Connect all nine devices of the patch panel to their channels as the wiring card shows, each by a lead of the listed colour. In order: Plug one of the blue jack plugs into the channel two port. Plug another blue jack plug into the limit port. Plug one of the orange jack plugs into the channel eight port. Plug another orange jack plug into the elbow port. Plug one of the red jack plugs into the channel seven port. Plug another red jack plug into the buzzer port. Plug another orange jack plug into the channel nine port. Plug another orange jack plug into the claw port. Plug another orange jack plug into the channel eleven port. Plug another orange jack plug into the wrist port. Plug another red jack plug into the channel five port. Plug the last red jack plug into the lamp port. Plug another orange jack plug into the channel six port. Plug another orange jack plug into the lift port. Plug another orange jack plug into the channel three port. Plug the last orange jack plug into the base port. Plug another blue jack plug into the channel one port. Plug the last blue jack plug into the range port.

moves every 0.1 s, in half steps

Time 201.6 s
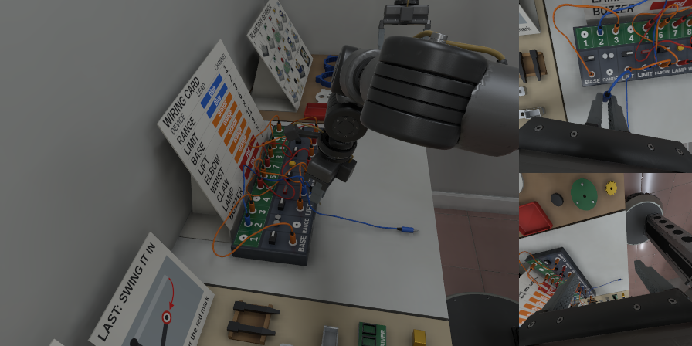C539 R593627527491591459597500478100e660565571 L522647413476596515555500584012e543554348

L425500508521512532500
L427500510522512531500
L427500510524512529500e497534446
L428500508524512529500
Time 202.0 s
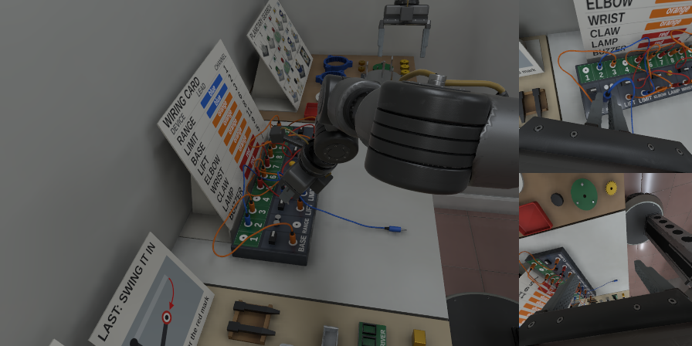C539 R593627527491591459597500478100e660565571 L507647415458585532562500579012e542560338

L431500507525512527500
L438500508524510525500
L452500505518508520500
L466500503512506514500
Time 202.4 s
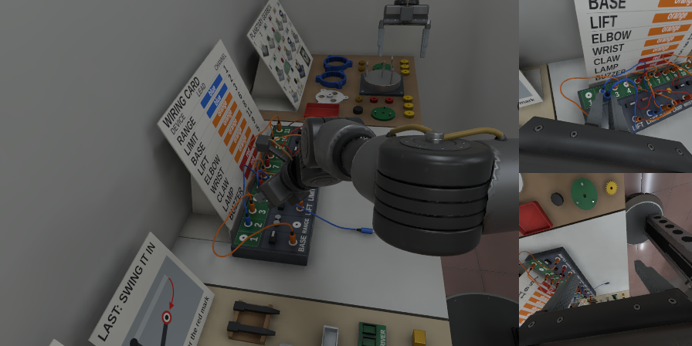C539 R593626527491591459597500478100e660565571 L495647416448572546567500574012e542569328

L482498504507504507500
L492500501505500503500
hold
L500500500
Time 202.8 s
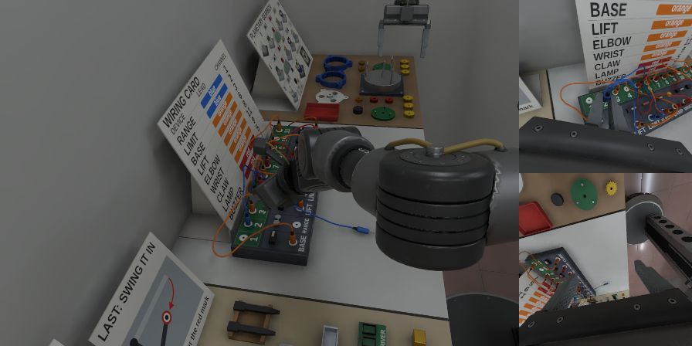C539 R593627527491591459597500478100e660565571 L493647416447569549567500574012e542572326

hold
hold
hold
L480506493
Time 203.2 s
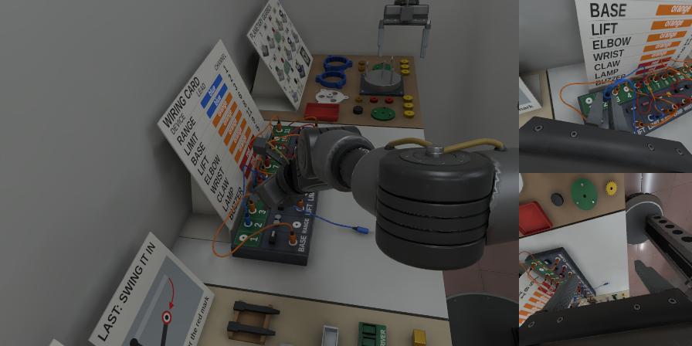C539 R593627527491591459597500478100e660565571 L493647416447569549567500574012e542572326

L460518487
L453540484
L460562484e495542504
L477570491e492546511
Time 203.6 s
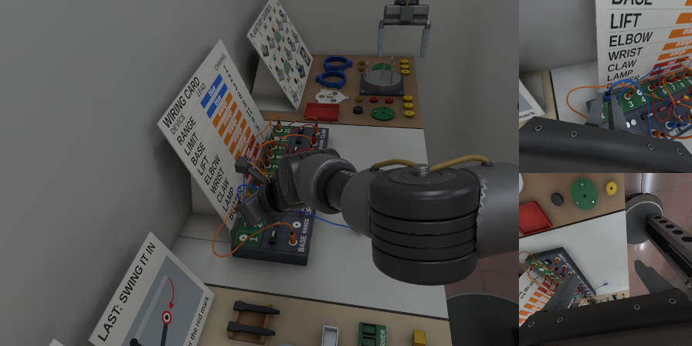C539 R593627527491591459597500478100e660565571 L484657413447570549567500574012e541578327

L492568497e496542509
L500558500
L501544498
L501530498
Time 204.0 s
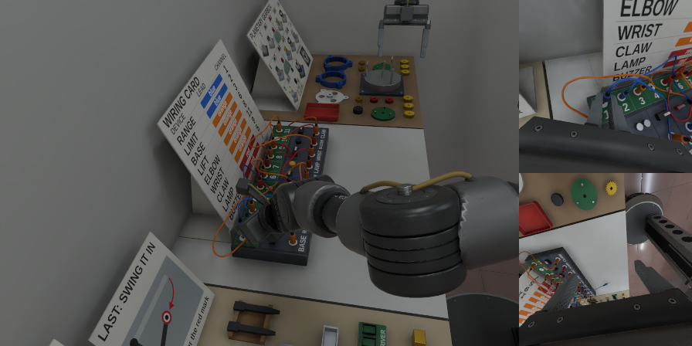C539 R593627527491591459597500478100e660565571 L483668413447569549567500574012e540586329

L500518500
L502514501
L501514498
L501518498
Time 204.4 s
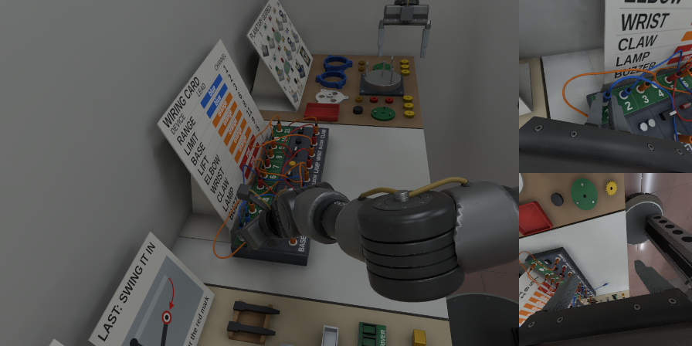C539 R593627527491591459597500478100e660565571 L484671413447569549567500574012e540589329

L501520498
L501526498
L501528498
L501524498
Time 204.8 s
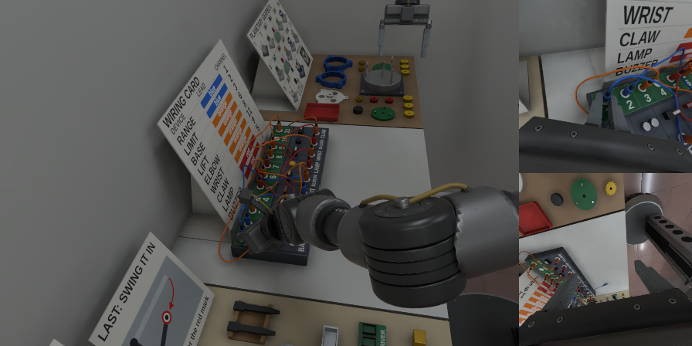C539 R594626527491591459597500478100e660565571 L484673413446568549567500574012e541591329

hold
hold
hold
hold
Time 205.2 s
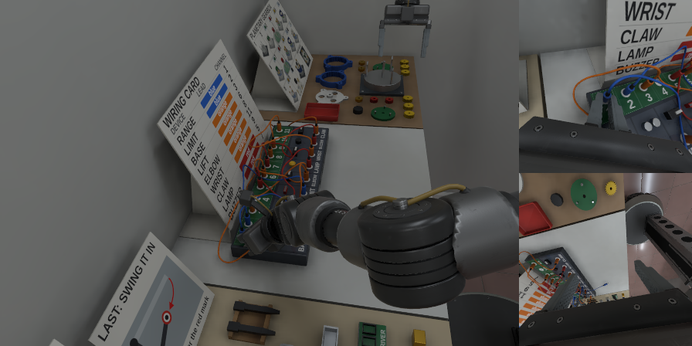C539 R594626527491591459597500478100e660565571 L484674413446568549567500574012e540592329

hold
L501508498
L501502498497500498510
L501500498498500499507
hold
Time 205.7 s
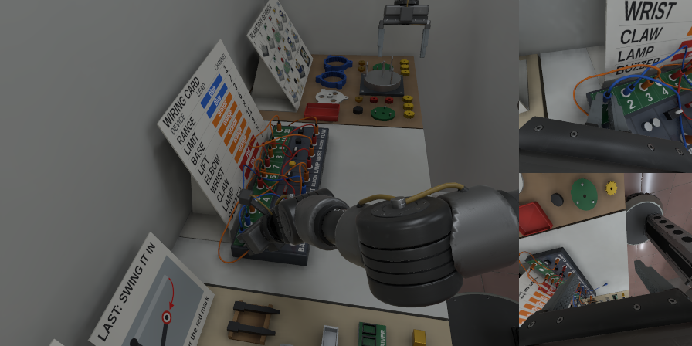C539 R593627527491591459597500478100e660565571 L484674413446569549567500574015e540591329

hold
L500498500
L497482505
L494466508
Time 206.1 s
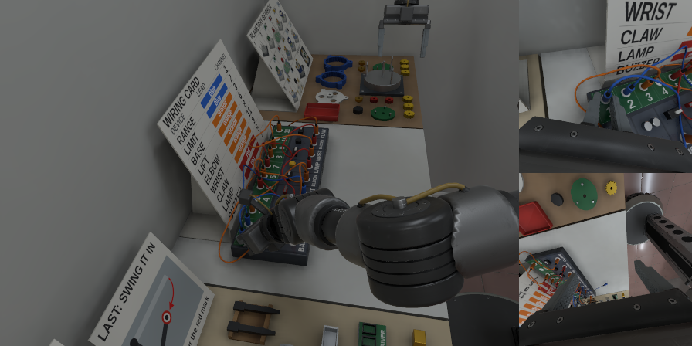C539 R593627527491591459597500478100e660565571 L483673413447569549567500574019e540591329

L493458510
L493462507
L495476504
hold
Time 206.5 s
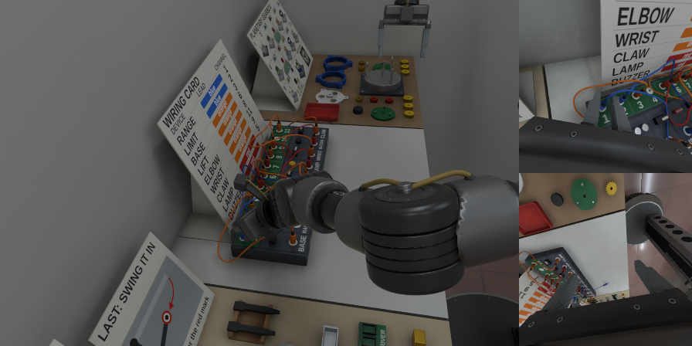C539 R593627527491591459597500478100e660565571 L482665414446569549567500574019e540586329

hold
L500502500500500500482
hold
hold
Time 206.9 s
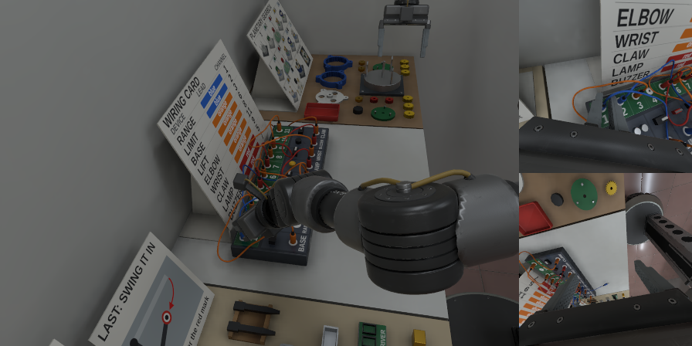C539 R593627527491591459597500478100e660565571 L482665415447569549567500574005e540586330

hold
L500502500
L500510500
L500522500
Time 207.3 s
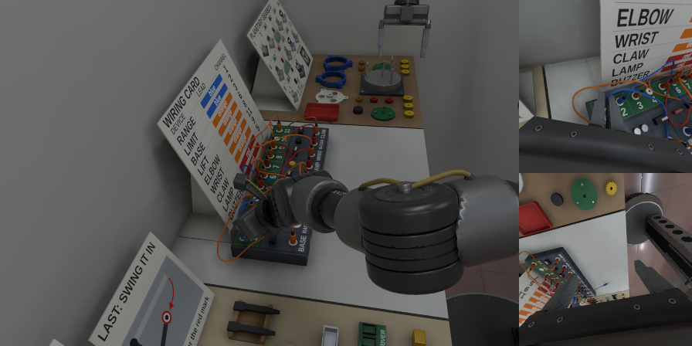C539 R593626527491591459597500478100e660565571 L482665415446569549567500574005e540586330

L501532498
L501540498e497512510
L501540498496502495500e497510510
hold
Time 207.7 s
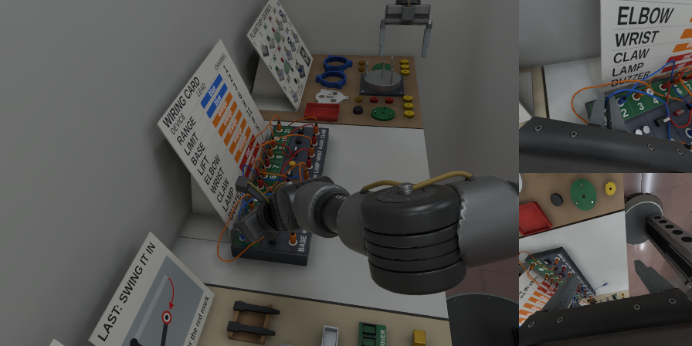C539 R594626527490591459597500478100e660565571 L482667415445567550567500574006e540588330

hold
hold
L502514497
L502500497
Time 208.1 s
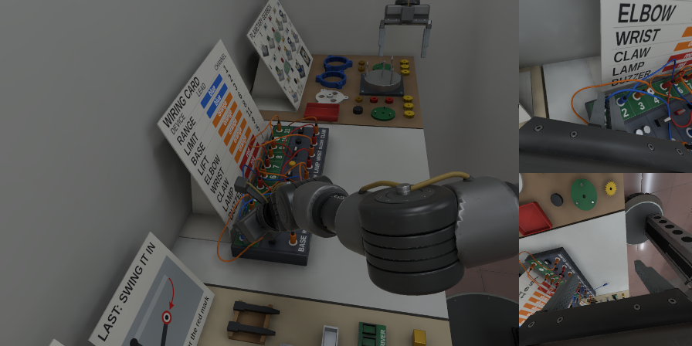C539 R593627527491591459597500478100e660565571 L482667415446568549567500574006e540588330

L504498498
L504496498
hold
hold
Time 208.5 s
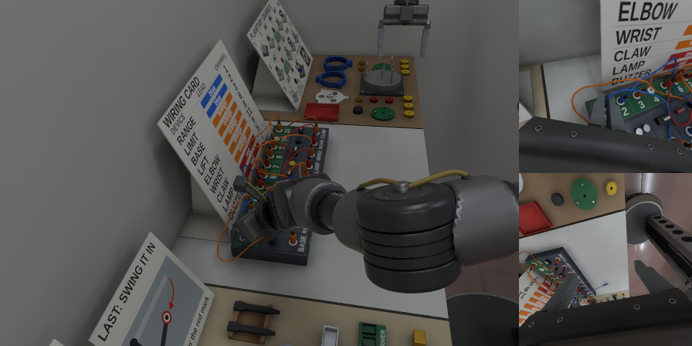C539 R593627527491591459597500478100e660565571 L482667415447569549568500574006e540587330

hold
hold
L501502498
L501506498500500500520
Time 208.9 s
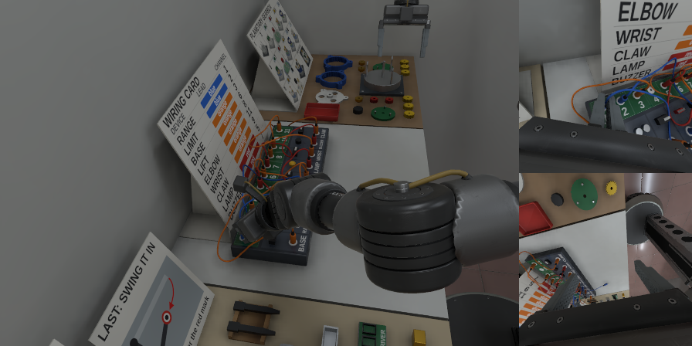C539 R593626527491591459597500478100e660565571 L482667415447569549568500574006e540587330

L501508498
hold
hold
hold
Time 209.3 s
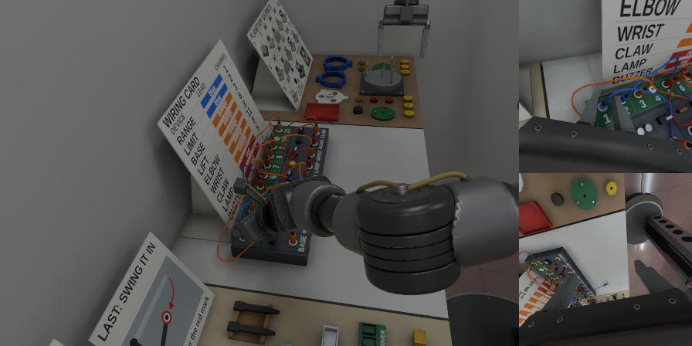C539 R593627527491591459597500478100e660565571 L482668415447569549568500574026e540587330

hold
L503494500
L513476489
L523454477
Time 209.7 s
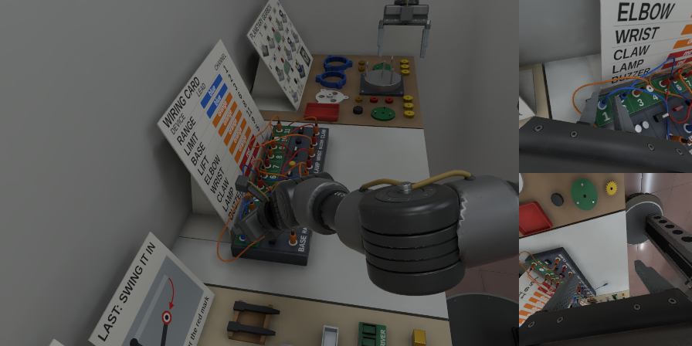C539 R593627527491591459597500478100e660565571 L484665413447569549568500574026e540586329

L537434465
L547426458e521438446
L559428458496498495500e522432455
L566438469491494489500
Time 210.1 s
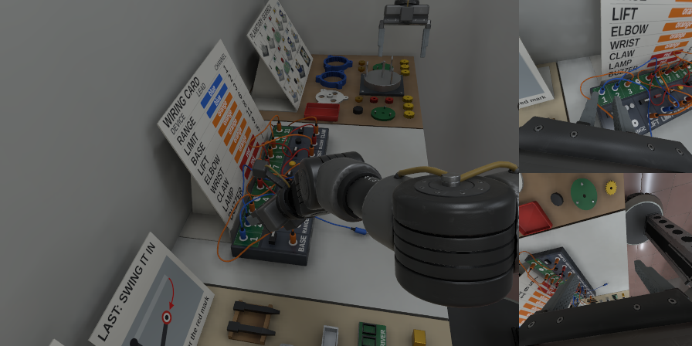C539 R593626527491591459597500478100e660565571 L494650405448571547567500574026e544574318

L567462491484492481500
L565490512479488475497
L564506523476486471500
L563508522475486470500
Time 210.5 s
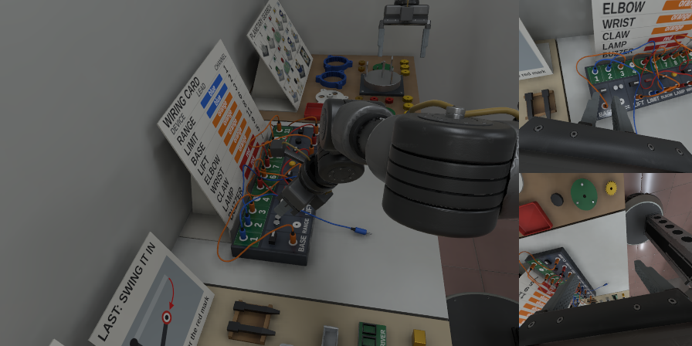C539 R593627527491591459597500478100e660565571 L508648407458585532560499580023e544563327

L565508519476486471500
L565510519478486469500
L567518523479486468500e496480588
L566524525479486468500e498488586
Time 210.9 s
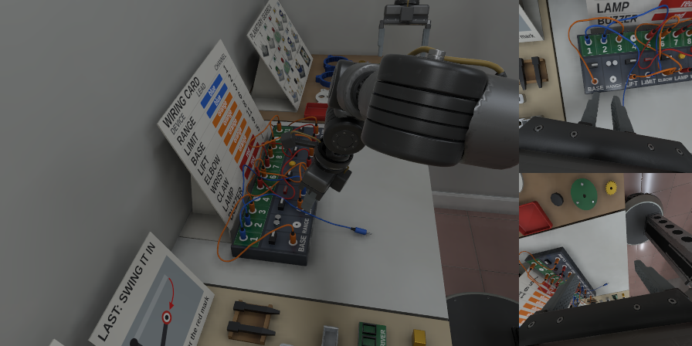C539 R593626527491591459597500478100e660565571 L522650412476596515552500586023e542557345

L567530523480486469500
L567534523483486468500
L567542523483486468500
L567548523483486468500
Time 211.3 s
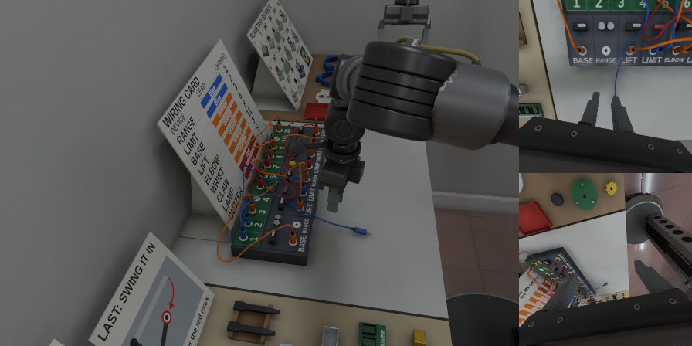C539 R593627527491591459597500478100e660565571 L536658417497600501543500590023e541560360

L564552523486488468500
L558552522486488471500
L544544517492490477500
L532532510494494484500
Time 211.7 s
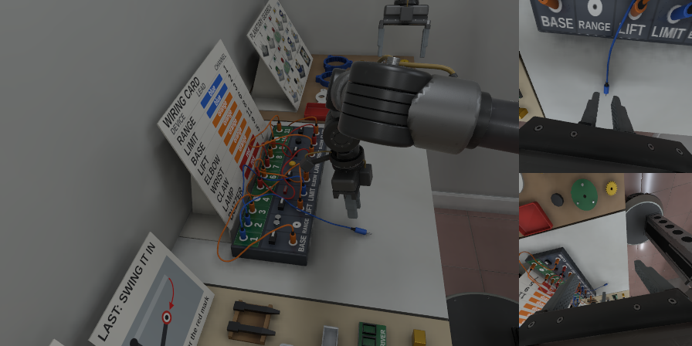C539 R593627527491591459597500478100e660565571 L547668421517598494535500594023e541570370

L518518506
L509506501500500497500
hold
L500500500
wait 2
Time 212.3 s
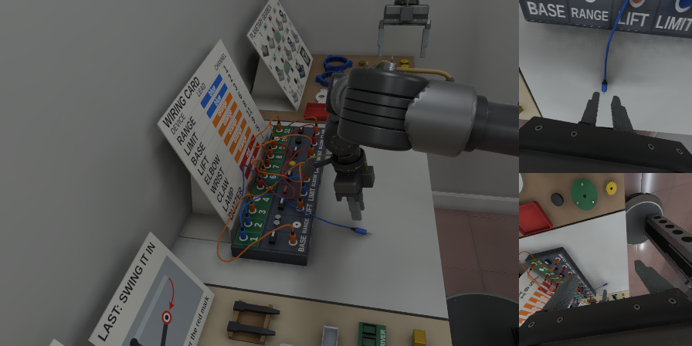C539 R593627527491591459597500478100e660565571 L549670422519598493535500594023e540572372

L501508498498494496500
L502518497495490489500
L503530495494486484500
L503534495496484482500
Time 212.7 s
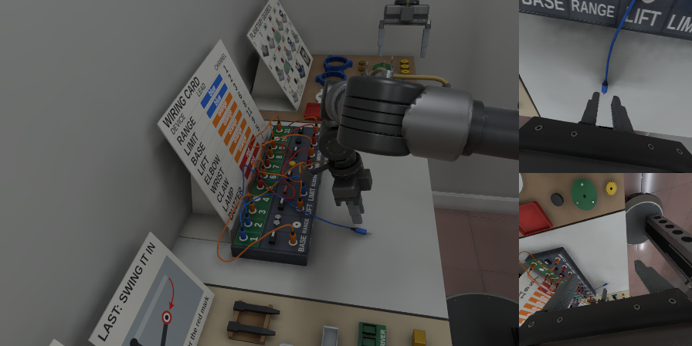C539 R593627527491591459597500478100e660565571 L549673421526596492529500596023e540576373

L503532495496486485500
L503530495496488488500
L504530498499494492500
L503526500499498494500
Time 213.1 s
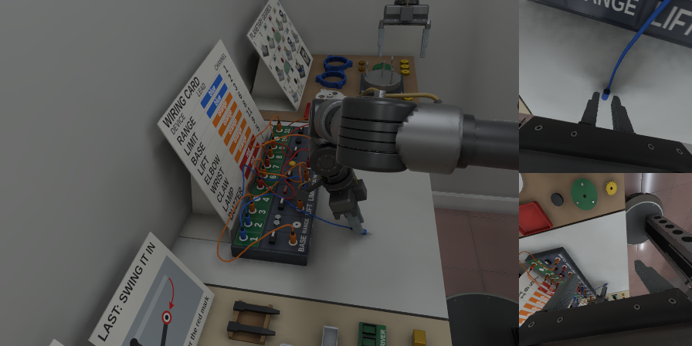C539 R593627527491591459597500478100e660565571 L550680420536593493520500598023e540584374

L501516498
L500506500
hold
hold
L500500500500498500478
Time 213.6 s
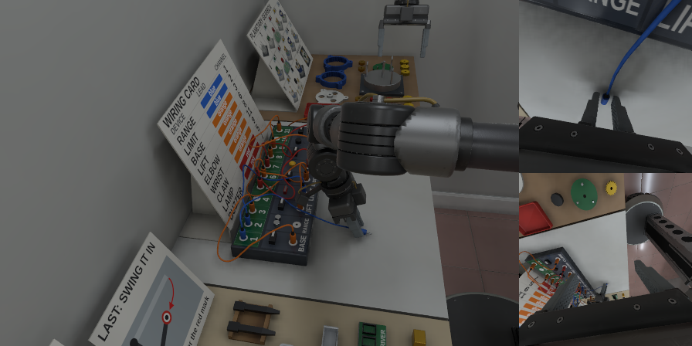C539 R593627527491591459597500478100e660565571 L550682420537593492520500598023e540585374

hold
hold
hold
hold
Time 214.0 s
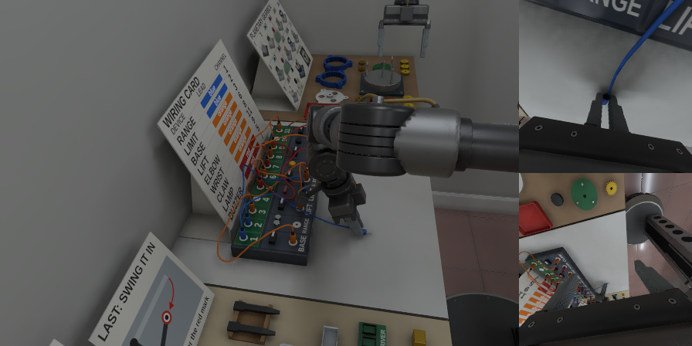C539 R593627527491591459597500478100e660565571 L550682421537593493520500598012e540585374

hold
L500496500500502503500
L498474499501504508500
L496452499504506515500
L488440499507510522500e499436477
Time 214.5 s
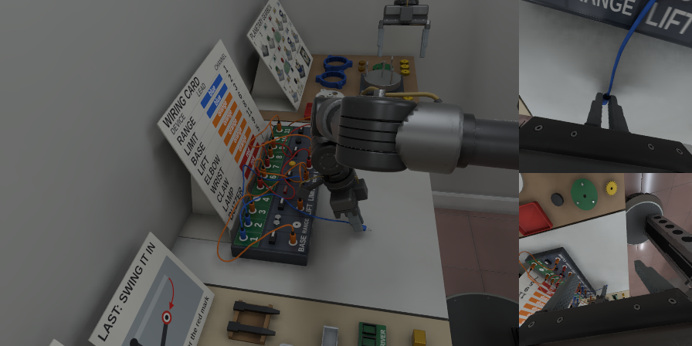C539 R593627527491591459597500478100e660565571 L549677421531595493522500598012e540581372

L483442500508512527500
L478454499508514530500
L474464501510514534500
L472470502513514534500
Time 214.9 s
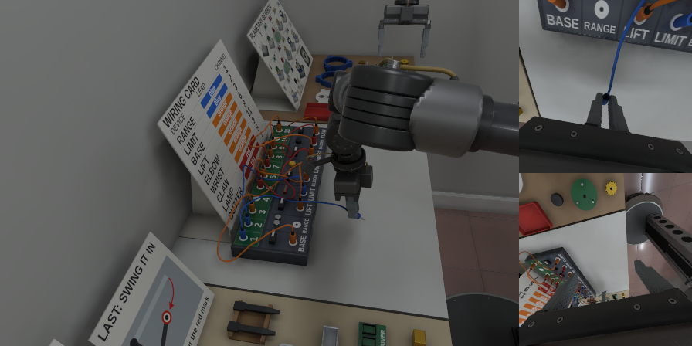C539 R593627527491591459597500478100e660565571 L545667421509600497531500595012e540569368

L472472502513516534500
L472476502513516534500
L473478503514514532500
L474480506516514533500
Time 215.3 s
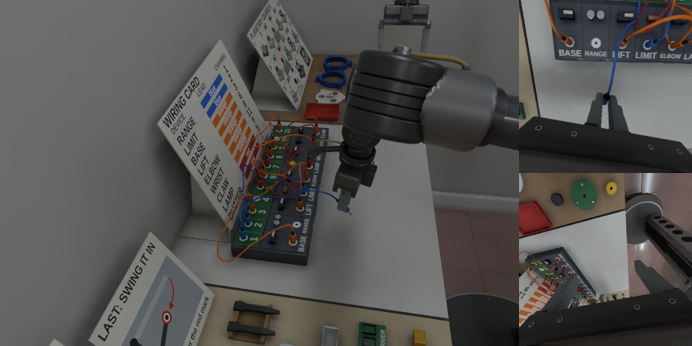C539 R593627527491591459597500478100e660565571 L539662421485599507542500591012e541563364

L472482505516516533500
L473484503518516533500
L475486504520514531500e496500470
L475488504520514531500e495510469
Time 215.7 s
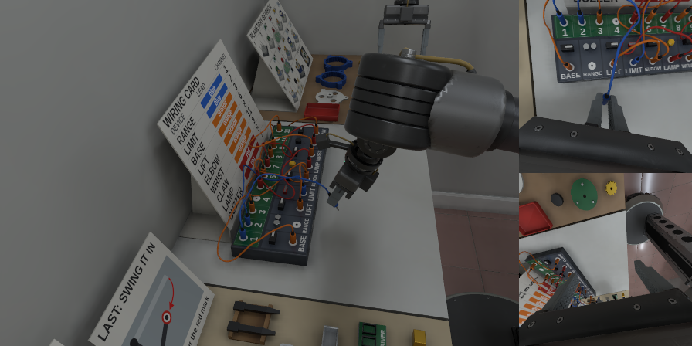C539 R593627527491591459597500478100e660565571 L533658422464591522552500586012e541562358

L475490504520516531500e493518461
L477492505521516529500
L477490505522516528500
L478492507523514526500
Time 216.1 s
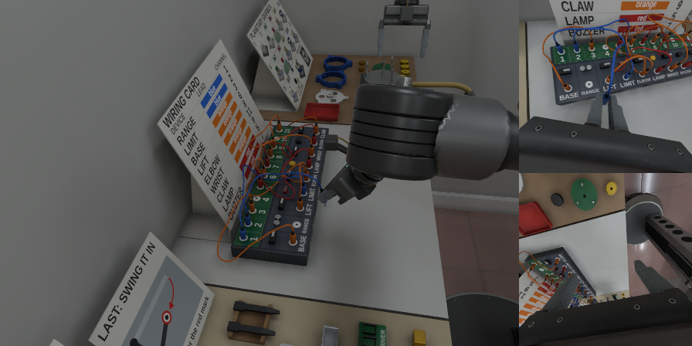C539 R593627527491591459597500478100e660565571 L528656424449577539561500579012e539568349

L479492505521514525500
L486494502518510520500
L490496500512508514500
L494496501507504507500
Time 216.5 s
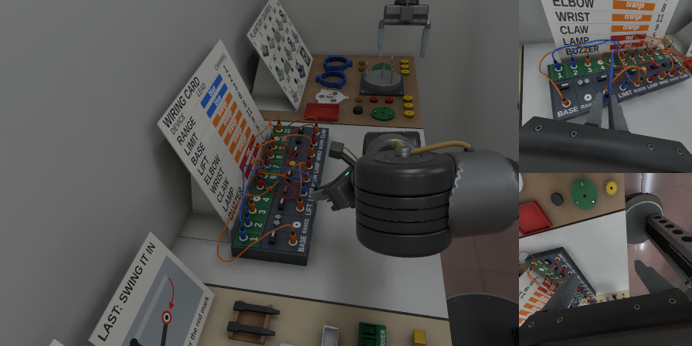C539 R593626527491591459597500478100e660565571 L525655424442563552567500574012e539580334

hold
L499500502502500501500
hold
L500500500
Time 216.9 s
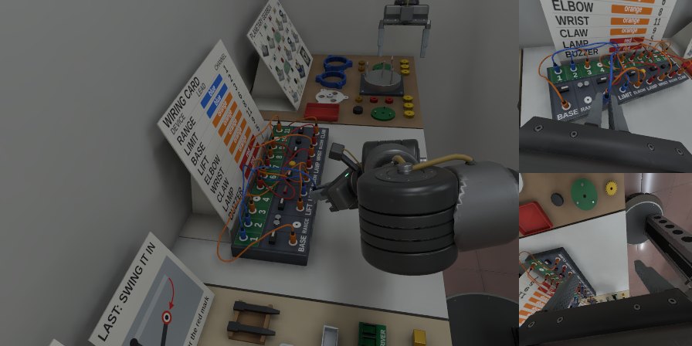C539 R593627527491591459597500478100e660565571 L524655424442562553567500574012e540582332

hold
hold
hold
hold
L477506494
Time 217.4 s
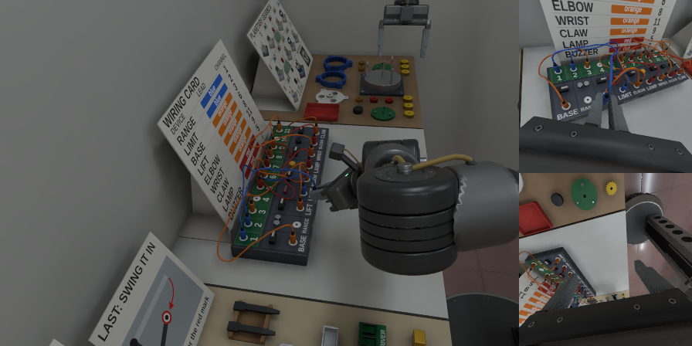C539 R593627527491591459597500478100e660565571 L524655424442562553567500574012e540582332

L455516488
L448532487e507534466
L456544489e508540479
L473548493e505544486
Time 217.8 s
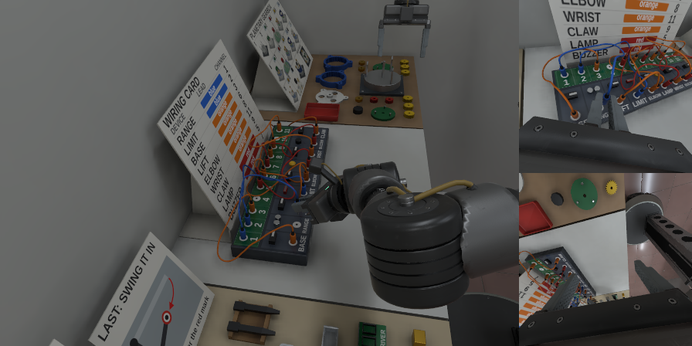C539 R593627527491591459597500478100e660564572 L514663422442562553567500574012e541588327

L492546497e503542492
L500528500e501524496
L501518498e500512497
L500514500
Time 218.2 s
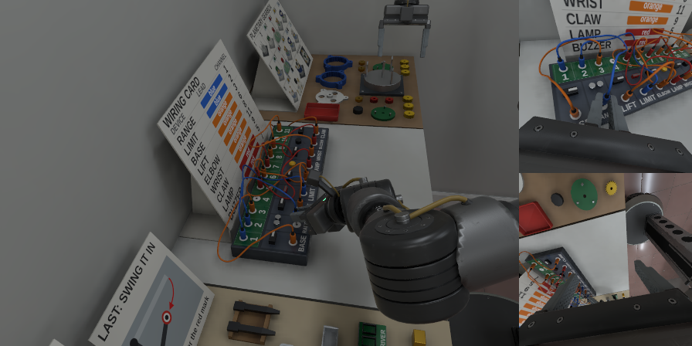C539 R593627527491591459597500478100e660565571 L513668422442562553567500574012e541594326

L500516500
L501520498
L501524498
L501528498
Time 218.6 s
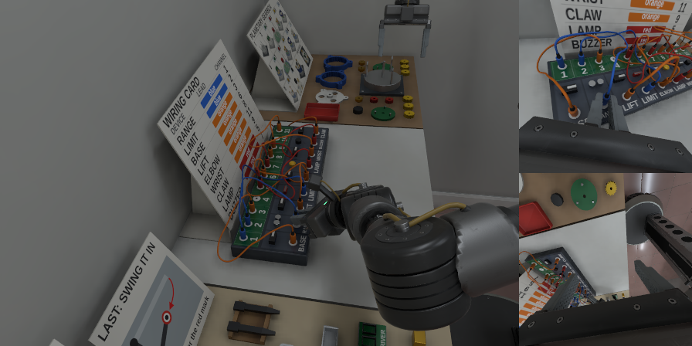C539 R593626527491591459597500478100e660565571 L514670422441560553567500574012e542597326

L502532497
L501530498
hold
hold
L500508500
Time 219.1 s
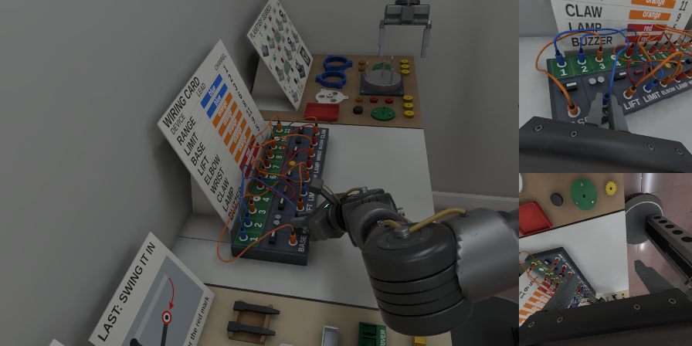C539 R594626527491591459597500478100e660565571 L514672422440560554567500574012e542599326

L500500500
L500496500
hold
hold
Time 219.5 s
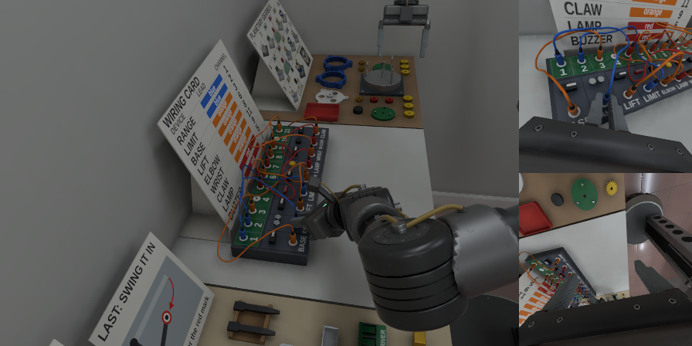C539 R593627527491591459597500478100e660565571 L514672422442562553567500574012e542598326

L500502500
L500506500502500501513
L500508500
hold
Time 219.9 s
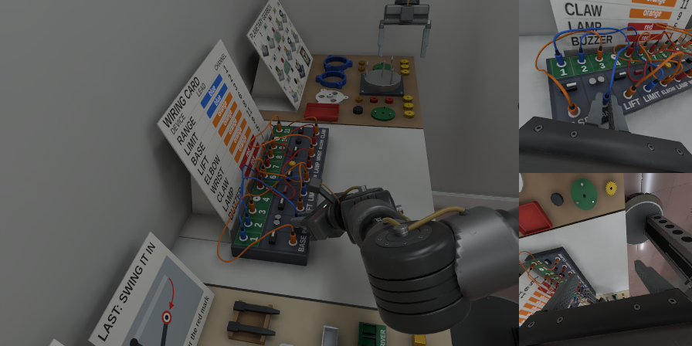C539 R593626527491591459597500478100e660565571 L514672422441561553567500574012e542599326

hold
L501498498498500499540
L510480490500500500540
L520460482500500500540
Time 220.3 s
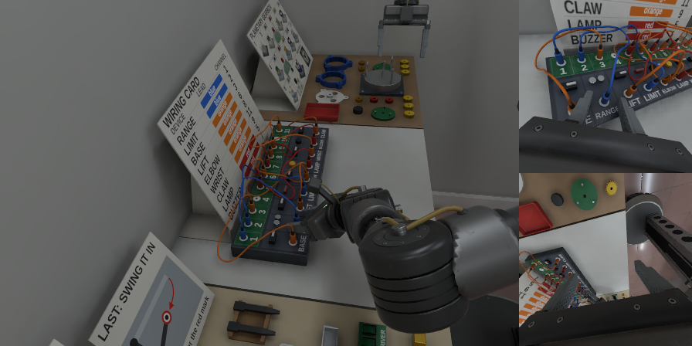C539 R593627527491591459597500478100e660565571 L514672421442561553567500574053e542598325

L528448474500500500540e502456472
L538446471502500501535
L550452474507500507500
L562464482512500514500
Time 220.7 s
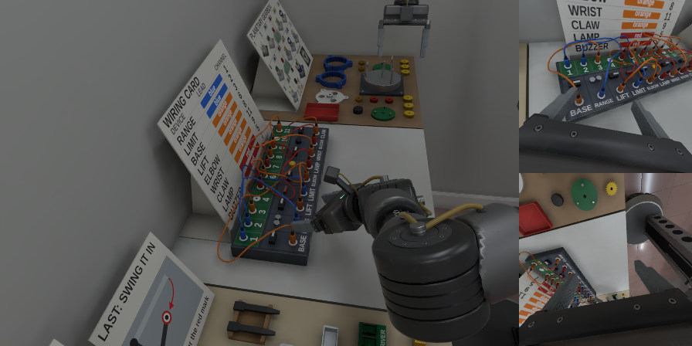C539 R593627528491591459597500478100e660565571 L522661416441559555568500574100e544592318

L559480493514500515500
L550490499514500515500
L541494504512500514500
L533494502511500513500
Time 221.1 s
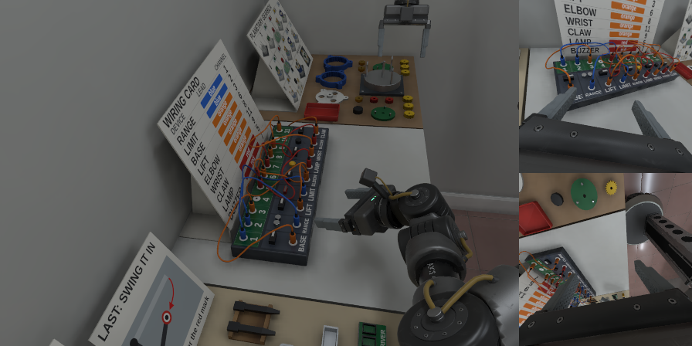C539 R593626527491591459597500478100e660565571 L534658416436548560568499573100e553616310

L522496496507498510500
L509500494
L501502498502498504500
hold
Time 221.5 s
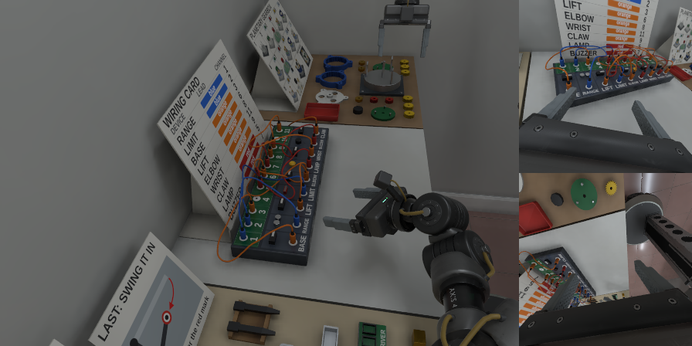C539 R593626527491591459597500478100e660565571 L537657415433543561567500574100e561631309

L500502500502500501500
hold
hold
hold
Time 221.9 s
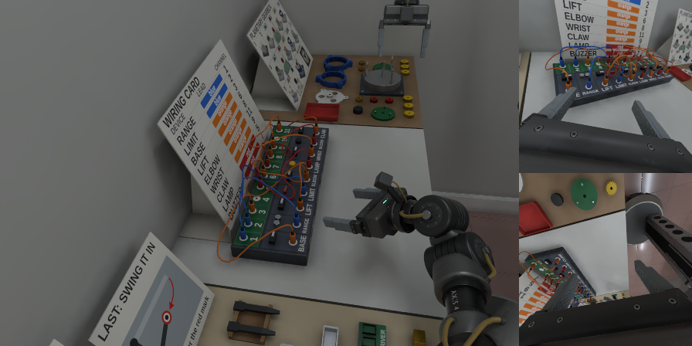C539 R593626527491591459597500478100e660565571 L537657415433542561568500574100e562632309

hold
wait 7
L500498500
hold
hold
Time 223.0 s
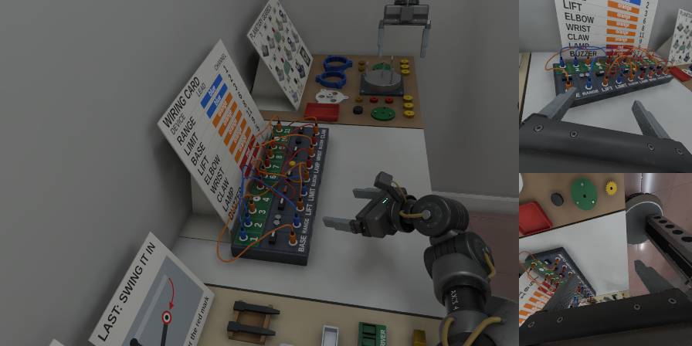C539 R593627527491591459597500478100e660565571 L537657415433542561567500574100e562632309

L500500500
done
